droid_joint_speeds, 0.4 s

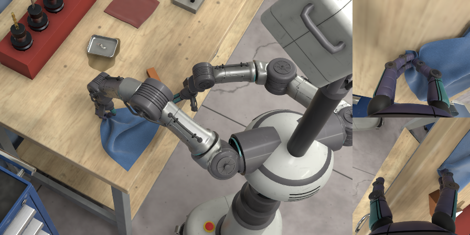R joints 81 -20 90 60 -98 -68 -10, 305 198 894, 5 36 -93, -1 93 36, 83, tips 0 -50 96, 8 49 96, -8 49 97. L joints 136 35 -22 80 -10 -47 32, 319 429 912, 0 0 -100, -43 -90 0, 0, tips 0 6 96, 8 -1 97, -8 -2 96. Torso joints 313. Camera -440 510 2334, 43 -18 -88, -29 -96 5

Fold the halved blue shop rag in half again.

[0.00, 0.00, 0.00, 0.00, 0.00, 0.00, 0.00, 0.00, 0.000, 0.000, 0.000, 0.000, 0.000, 0.000, 0.000, 0.000, 0.000, 0.35, -0.04, -0.12, 0.27, -0.14, -0.02, -0.23, 1.00, 0.000, 0.000, 0.000, 0.000, 0.000, 0.000, 0.000, 0.000, 0.000, 0.000]
